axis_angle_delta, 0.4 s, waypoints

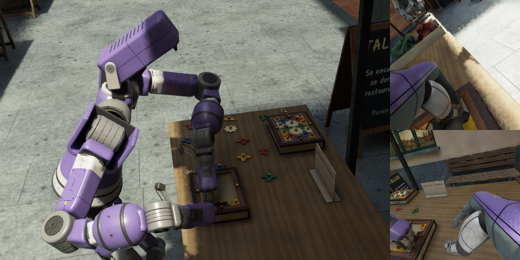R 335 -346 212, -5 71 -70, 100 6 0, 15, tips 15 26 124, 15 68 125, 6 44 74, -10 40 66. L 331 -127 70, 0 0 -100, -13 99 0, 1, tips 16 -35 124, 16 -57 126, 7 -45 63, -10 -43 56. Base. Camera 438 -1413 1135, -8 85 -51, 100 4 -9

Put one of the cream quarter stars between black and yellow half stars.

right position: 0.0 0.0 0.0; gripper: 1.4; thumb: 0.0 0.0 0.0; index: 0.0 0.0 0.0; middle: 0.0 0.0 0.0; ring: 0.0 0.0 0.0
left position: 0.0 0.0 -0.2; gripper: 0.0; thumb: 0.1 -0.9 -0.2; index: 0.1 0.9 -0.3; middle: 0.0 0.1 0.0; ring: 0.0 0.1 0.1
base: 0.0 0.0 0.0
